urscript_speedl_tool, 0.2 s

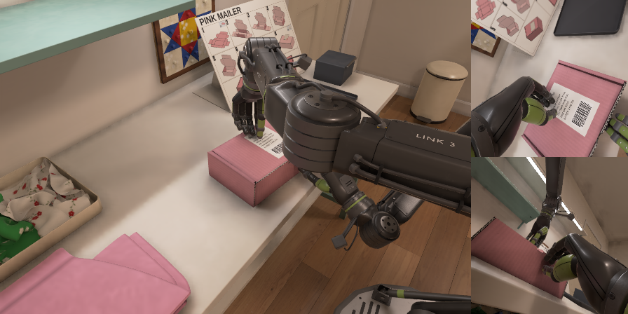R 163 541 622, -60 27 75, -17 -96 21, 8, tips 15 35 124, 21 58 125, 4 58 126, -12 59 121, -28 61 110. L 59 495 697, 8 95 -30, 23 -31 -92, 10, tips 15 -34 125, 21 -60 126, 4 -59 125, -13 -60 122, -28 -62 109. Base. Camera 596, 0 64 77, 100 0 0

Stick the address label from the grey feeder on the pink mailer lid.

speedl(in_tool([0.000, 0.000, 0.000, 0.00, 0.00, 0.00]), a=5) # right
rq_move(235) # right
set_thumb([0.000, 0.000, 0.000]) # right
set_index([0.000, 0.000, 0.000]) # right
set_middle([0.000, 0.000, 0.000]) # right
set_ring([0.000, 0.000, 0.000]) # right
set_little([0.000, 0.000, 0.000]) # right
speedl(in_tool([-0.008, -0.006, 0.031, 0.00, 0.00, 0.00]), a=5) # left
rq_move(226) # left
set_thumb([0.000, 0.000, 0.000]) # left
set_index([0.000, 0.000, 0.000]) # left
set_middle([0.000, 0.000, 0.000]) # left
set_ring([0.000, 0.000, 0.000]) # left
set_little([0.000, 0.000, 0.000]) # left
set_base([0.000, 0.000, 0.00])
